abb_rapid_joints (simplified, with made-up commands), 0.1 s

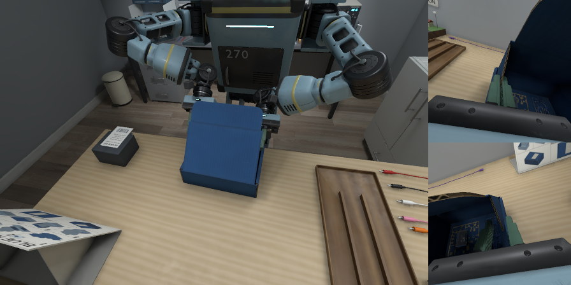R joints 116 30 -121 132 24 -86 119, 477 -119 136, 82 0 -58, -2 -100 -3, 26. L joints 103 22 -126 126 -5 -105 125, 482 105 122, 98 5 -21, 6 -100 4, 2. Torso joints 472. Base. Camera 962 130 602, -67 -25 -70, -29 96 -7
T_ROB_R: MoveAbsJ [115.7,30.2,-120.8,131.9,23.6,-85.6,119.0], v10, fine, tool0;
T_ROB_R: g_MoveTo 26.4;
T_ROB_L: MoveAbsJ [103.0,21.9,-126.0,125.6,-5.0,-105.5,125.0], v10, fine, tool0;
T_ROB_L: g_MoveTo 2.4;
Set_torso [472.3];
Set_base [0.0,0.0,0.0];

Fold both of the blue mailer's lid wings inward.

T_ROB_R: MoveAbsJ [123.9,37.8,-122.4,138.6,29.8,-77.3,109.0], v400, fine, tool0;
T_ROB_L: MoveAbsJ [102.7,21.5,-126.1,125.2,-5.1,-105.8,125.0], v20, fine, tool0;
T_ROB_L: g_MoveTo 3.1;
Set_base [0.0,0.1,0.0];
